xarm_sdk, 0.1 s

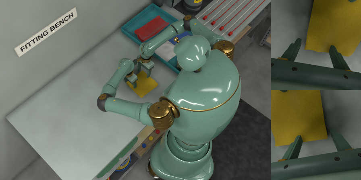R 486 -66 789, -5 14 -99, 100 -5 -5, 71. L 494 49 787, -5 -11 -99, -100 5 5, 70. Base. Camera -157 711 2330, 33 -36 -87, -73 -69 1
right.set_servo_cartesian([486.3, -65.6, 788.7, -177.0, -7.7, 87.0])
right.set_gripper_position(549)
left.set_servo_cartesian([494.3, 48.7, 787.4, 177.3, -6.4, -92.6])
left.set_gripper_position(542)
base.move(0.0, 0.0, 0.0)

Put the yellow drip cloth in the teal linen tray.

right.set_servo_cartesian([487.0, -66.9, 781.2, -177.4, -8.0, 87.3])
right.set_gripper_position(572)
left.set_servo_cartesian([495.8, 49.7, 779.7, 177.5, -6.4, -92.4])
base.move(0.0, -0.1, 0.0)
